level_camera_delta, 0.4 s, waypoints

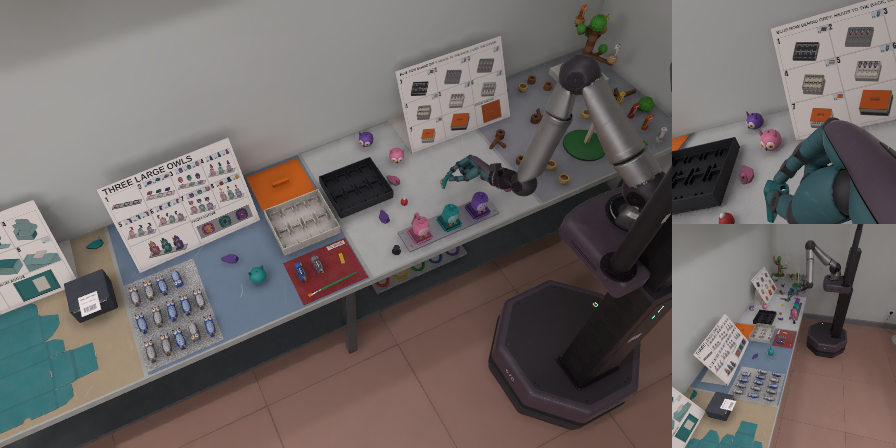R 308 1392 1179, -82 58 3, -7 -15 99, 0, tips 16 36 124, 16 56 126, 6 45 66, -10 42 59, -21 40 53. Base. Camera 1526, -4 81 58, 100 5 0

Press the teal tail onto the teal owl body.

R494502464462561498500t500506499i501494498m500500500r499500500l500500500 B500500500
